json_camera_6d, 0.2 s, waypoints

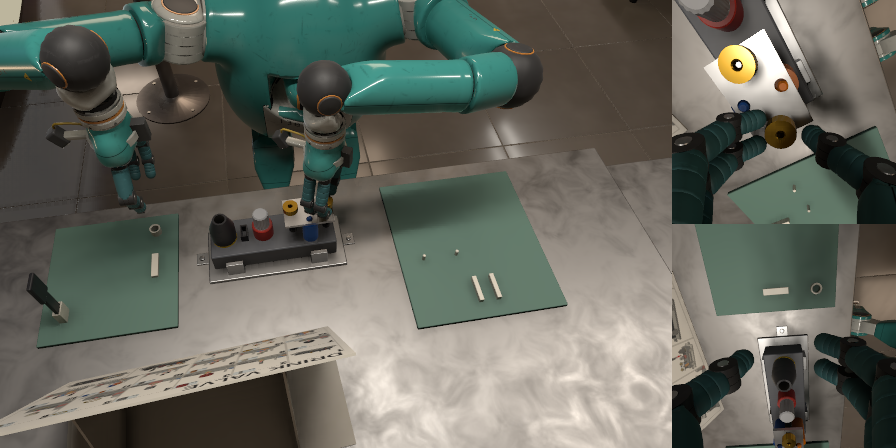R -296 -55 785, 0 57 82, -14 -81 56, 48, tips 0 -33 146, 12 32 146, -12 32 147. L -16 -44 874, 0 57 82, 39 -76 53, 28, tips 0 23 145, 12 -22 147, -12 -22 147. Base. Camera 821, 1 -57 -82
{"right": {"position": [-0.296, -0.055, 0.785], "rotation": [-0.990, 0.119, -0.079, -0.143, -0.815, 0.562], "gripper": 0.048, "thumb": [0.000, -0.033, 0.146], "index": [0.012, 0.032, 0.146], "middle": [-0.012, 0.032, 0.147]}, "left": {"position": [-0.016, -0.044, 0.874], "rotation": [-0.922, -0.320, 0.217, 0.387, -0.757, 0.527], "gripper": 0.028, "thumb": [0.000, 0.023, 0.145], "index": [0.012, -0.022, 0.147], "middle": [-0.012, -0.022, 0.147]}, "base": [0.000, 0.000, 0.000]}

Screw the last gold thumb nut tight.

{"right": {"position": [-0.296, -0.055, 0.785], "rotation": [-0.990, 0.118, -0.079, -0.143, -0.815, 0.561], "gripper": 0.048, "thumb": [0.000, -0.033, 0.146], "index": [0.012, 0.031, 0.146], "middle": [-0.012, 0.032, 0.147]}, "left": {"position": [-0.017, -0.043, 0.875], "rotation": [-1.000, 0.022, -0.021, -0.031, -0.822, 0.569], "gripper": 0.027, "thumb": [0.000, 0.023, 0.145], "index": [0.012, -0.022, 0.147], "middle": [-0.012, -0.022, 0.146]}, "base": [0.000, 0.000, 0.000]}
